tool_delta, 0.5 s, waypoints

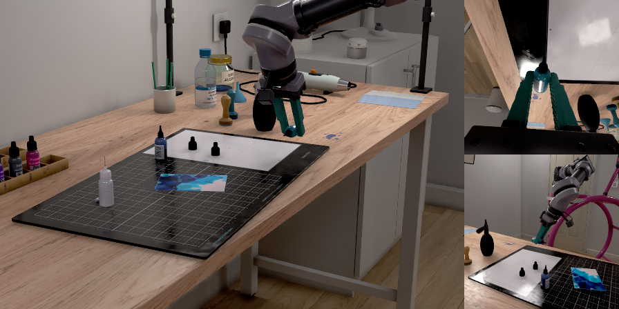R 128 426 1536, 23 88 41, -87 0 49, 24. Camera 1249, 0 30 95, 100 -1 0

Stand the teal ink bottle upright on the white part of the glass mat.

R497506494499514505496
